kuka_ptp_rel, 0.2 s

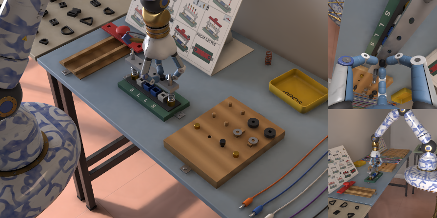R joints 2 30 0 110 -2 40 1, 501 -15 93, 1 -2 -100, 100 -1 1, 23, tips 0 -20 132, 17 9 133, -17 9 132. Torso joints 534. Base. Camera -204 -871 988, 47 57 -67, 74 -67 -5

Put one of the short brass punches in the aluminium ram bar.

PTP_REL {A1 0.22, A2 -2.20, A3 0.04, A4 -0.69, A5 0.08, A6 2.89, A7 -0.30}
GRIP(24.7)
SET_thumb({thumb_x 0.0, thumb_y -1.0, thumb_z 0.0})
SET_index({index_x 0.9, index_y 1.3, index_z 0.4})
SET_middle({middle_x -0.6, middle_y 1.2, middle_z 0.0})
